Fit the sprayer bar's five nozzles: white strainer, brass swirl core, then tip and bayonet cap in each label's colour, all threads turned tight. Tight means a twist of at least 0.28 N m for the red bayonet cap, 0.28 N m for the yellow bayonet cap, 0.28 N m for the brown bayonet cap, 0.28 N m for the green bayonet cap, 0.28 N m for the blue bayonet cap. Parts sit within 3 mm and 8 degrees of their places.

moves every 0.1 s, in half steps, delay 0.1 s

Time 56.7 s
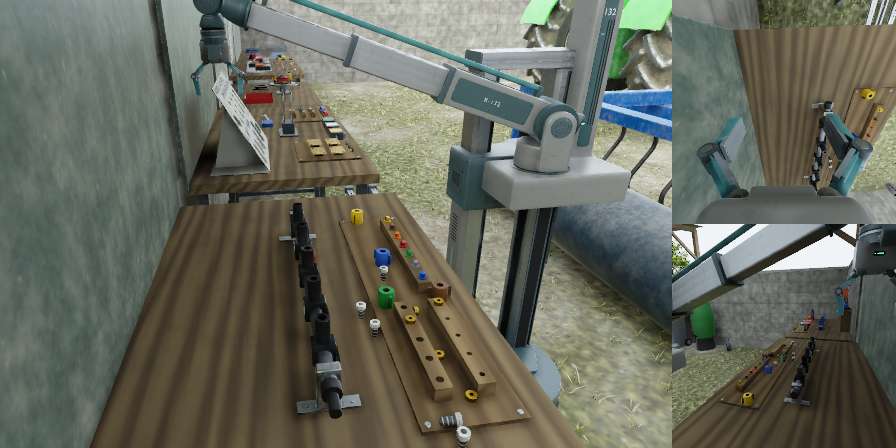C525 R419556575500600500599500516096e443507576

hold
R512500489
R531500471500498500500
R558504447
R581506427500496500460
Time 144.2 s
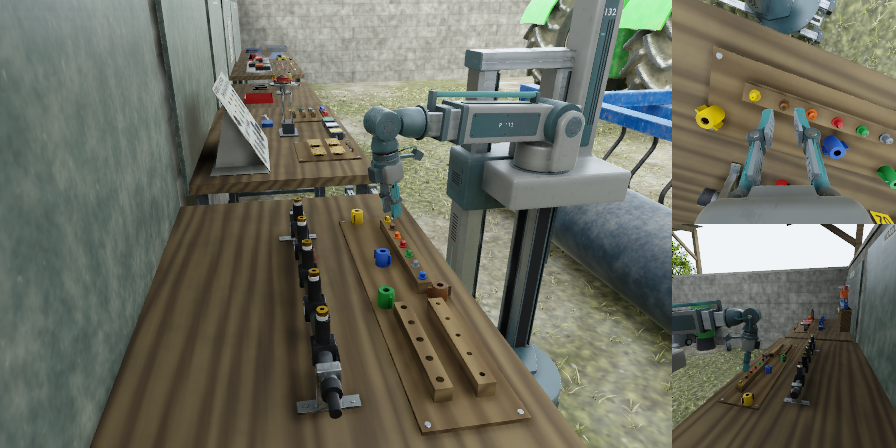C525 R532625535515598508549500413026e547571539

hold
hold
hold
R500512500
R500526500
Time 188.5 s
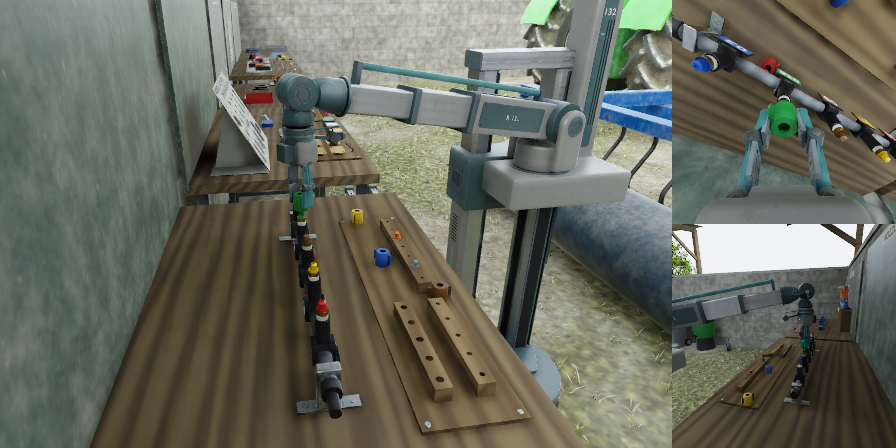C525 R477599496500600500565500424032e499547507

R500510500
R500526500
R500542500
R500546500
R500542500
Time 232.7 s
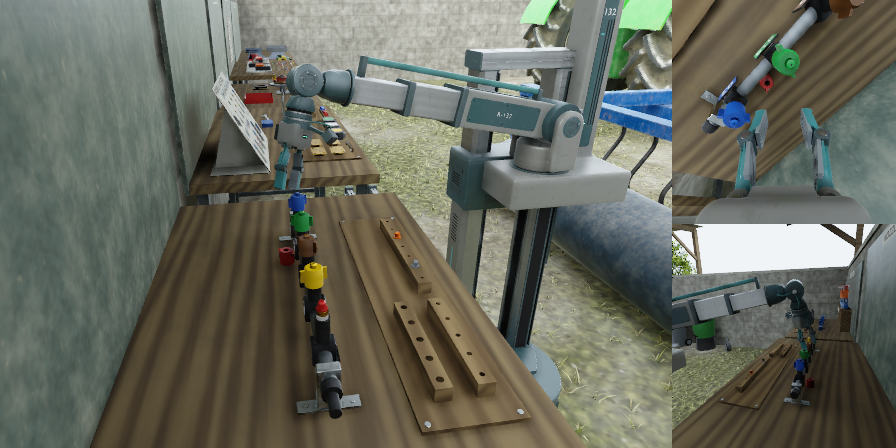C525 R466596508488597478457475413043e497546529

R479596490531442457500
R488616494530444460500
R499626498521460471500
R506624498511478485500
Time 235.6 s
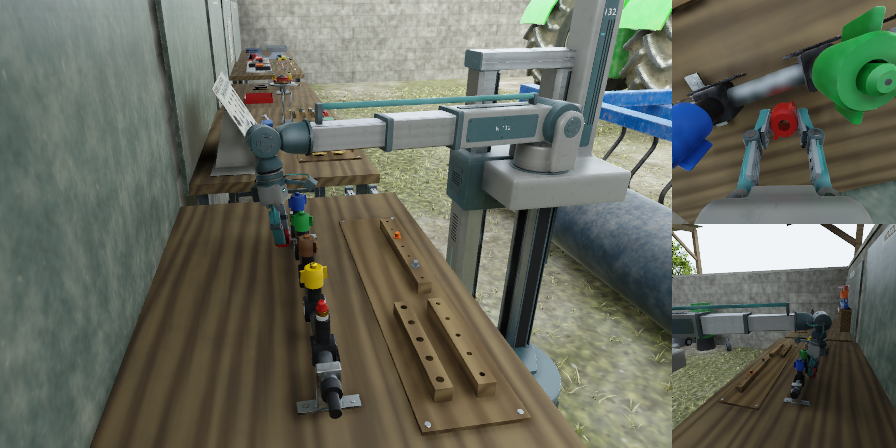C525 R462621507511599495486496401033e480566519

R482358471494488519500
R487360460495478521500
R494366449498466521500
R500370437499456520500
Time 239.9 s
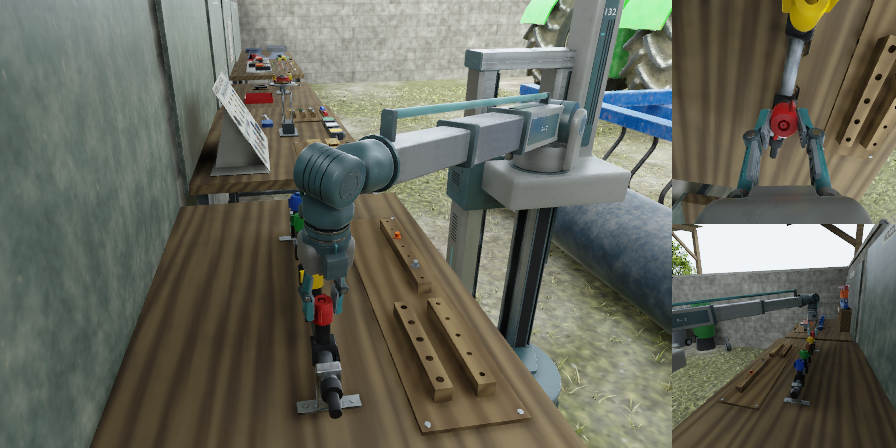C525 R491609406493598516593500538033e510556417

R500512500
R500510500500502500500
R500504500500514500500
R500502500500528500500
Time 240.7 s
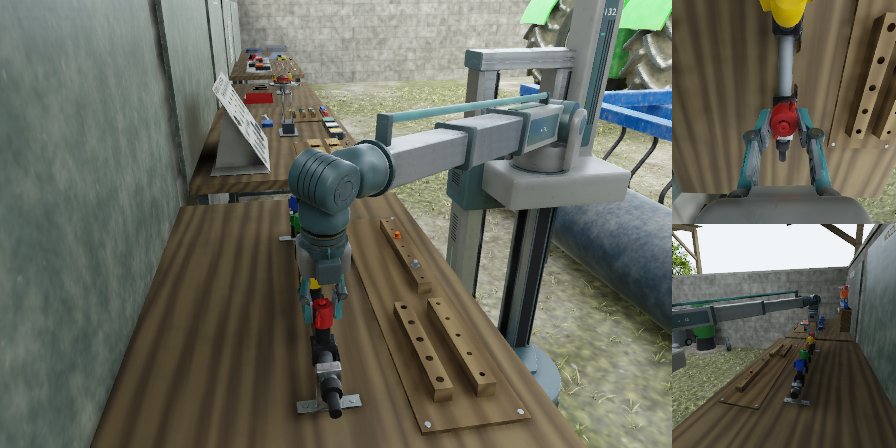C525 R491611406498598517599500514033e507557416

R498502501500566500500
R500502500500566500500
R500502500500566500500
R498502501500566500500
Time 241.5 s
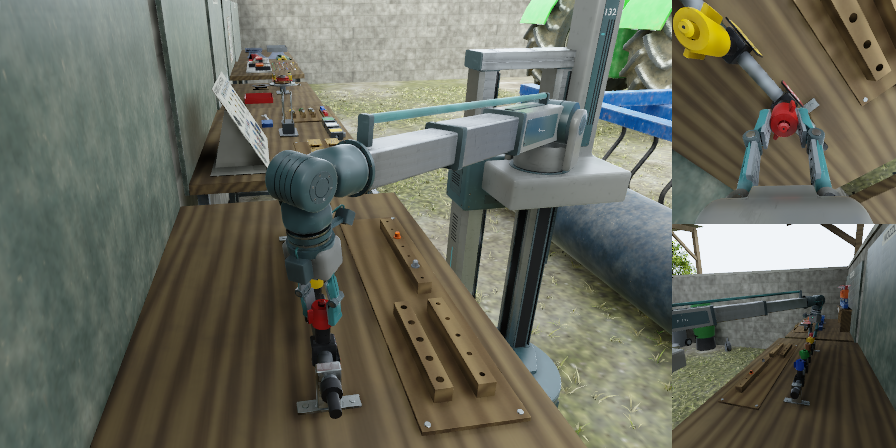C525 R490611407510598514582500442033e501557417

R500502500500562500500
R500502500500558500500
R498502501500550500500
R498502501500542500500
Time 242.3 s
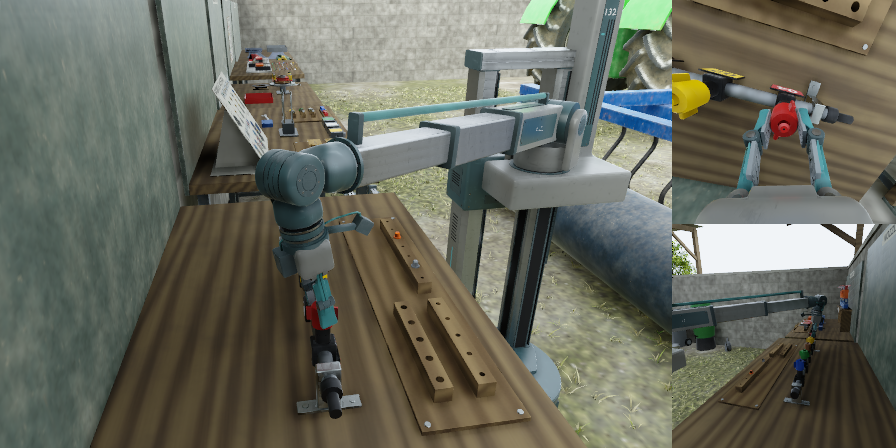C525 R490611407516598507540500409033e498557421

hold
hold
hold
R500502500500502500513
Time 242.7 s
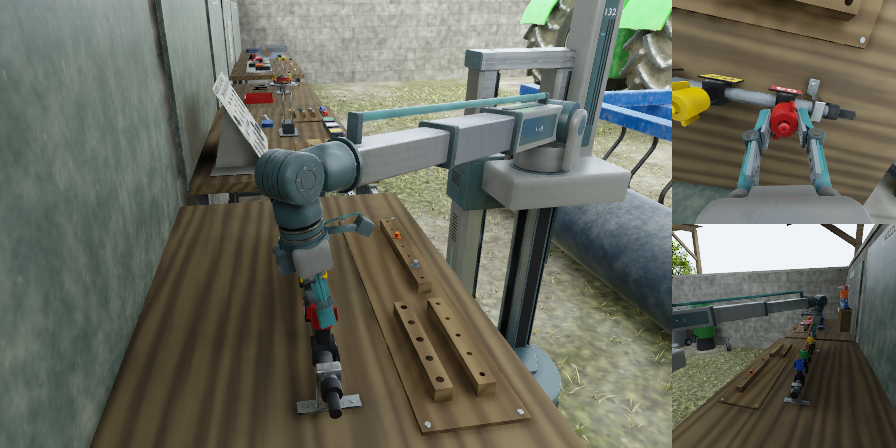C525 R490611407516598506537500407033e498558421

hold
hold
R500500500
R500496500
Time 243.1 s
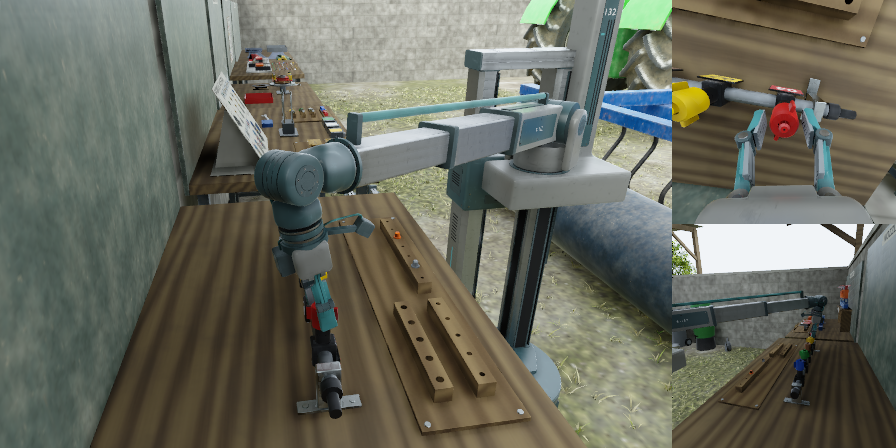C525 R490612407516598506536500407046e498558422

R500478500
R500458500
R503434501
R506418501500500500524
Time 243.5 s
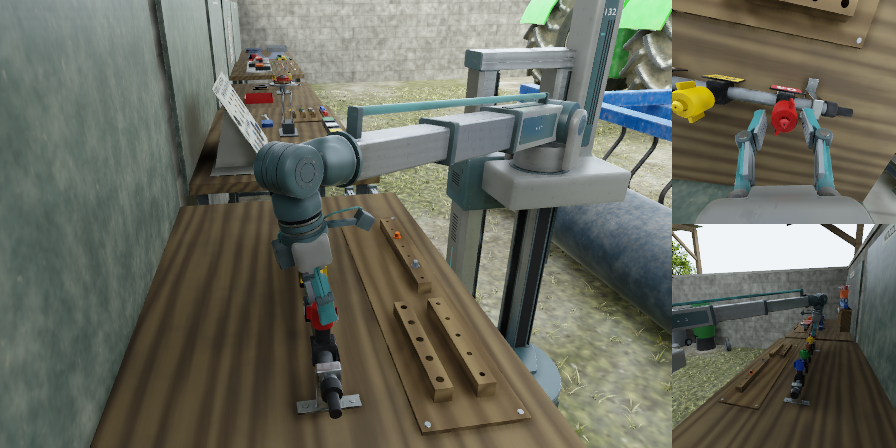C525 R490606407516598506536500407046e498553422

R518402502
R533392506
R555402508
R566422510
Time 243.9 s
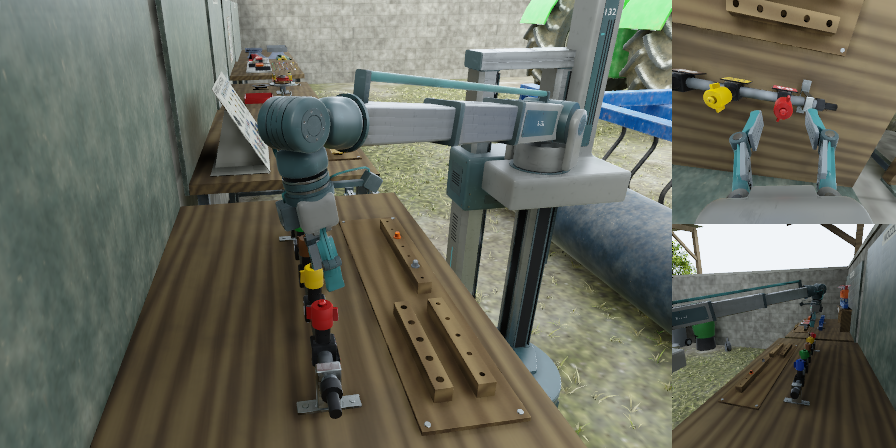C525 R495589407516598506536500407067e502538422

R566454510
R555482508
R535496505
R517502503
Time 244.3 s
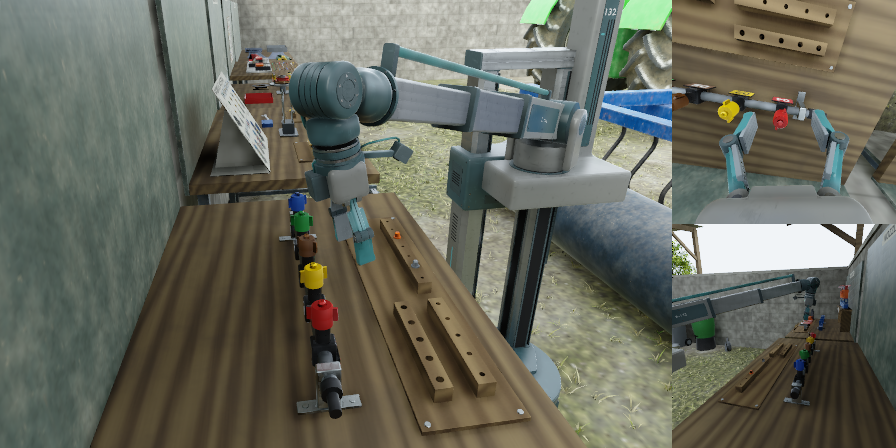C525 R504584409516599506536500407070e511533424

hold
hold
hold
hold
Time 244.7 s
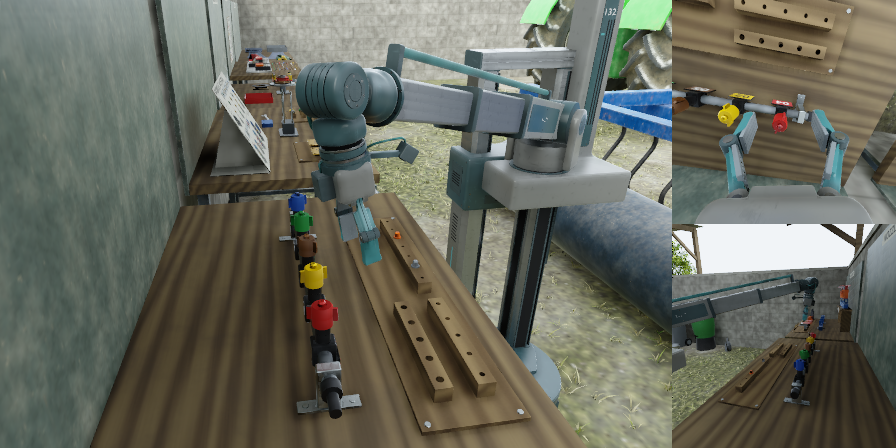C525 R505584409516598506536500407070e512533424

hold
hold
hold
hold
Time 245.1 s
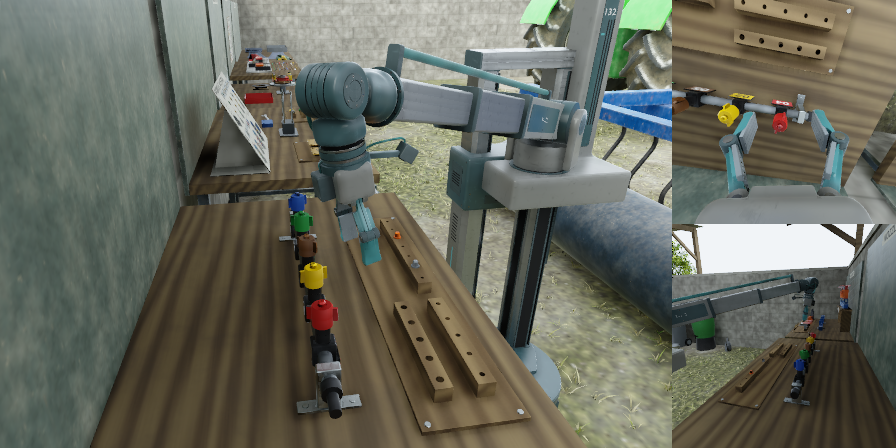C525 R505584409516598506536500407070e511533424

done
